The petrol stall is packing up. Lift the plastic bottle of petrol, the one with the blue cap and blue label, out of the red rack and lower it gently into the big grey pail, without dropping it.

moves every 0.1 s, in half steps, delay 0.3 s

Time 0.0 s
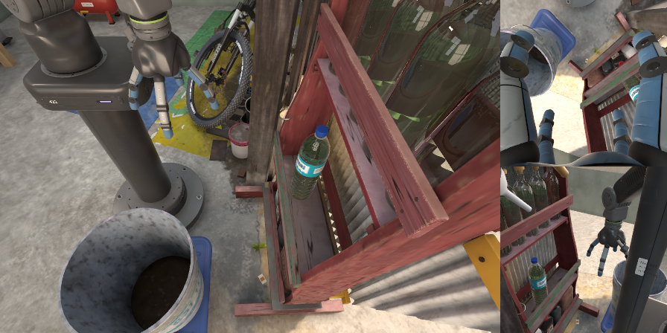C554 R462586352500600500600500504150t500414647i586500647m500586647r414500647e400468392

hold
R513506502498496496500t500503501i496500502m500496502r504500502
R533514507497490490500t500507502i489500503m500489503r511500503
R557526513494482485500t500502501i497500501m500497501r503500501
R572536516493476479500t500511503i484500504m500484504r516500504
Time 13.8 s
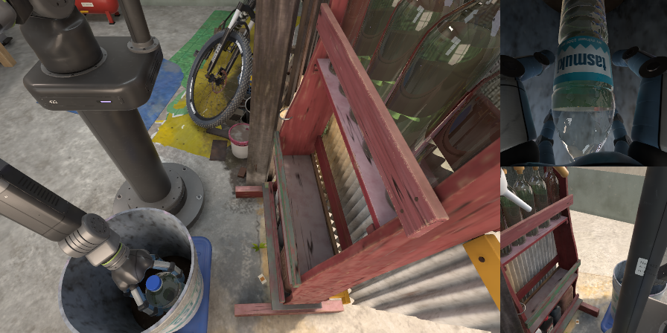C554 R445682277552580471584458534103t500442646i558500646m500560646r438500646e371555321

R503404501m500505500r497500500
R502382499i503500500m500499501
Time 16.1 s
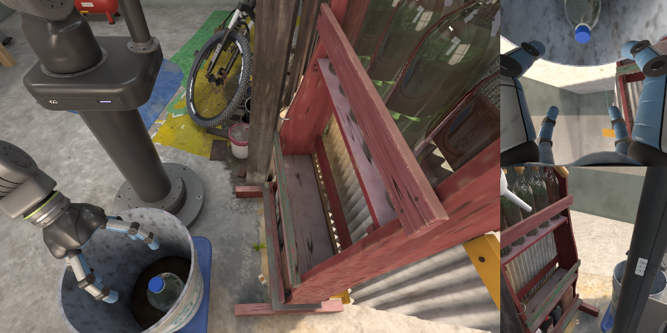C554 R441625280552580471584457534128t500428647i572500647m500572646r428500647e361506336

done
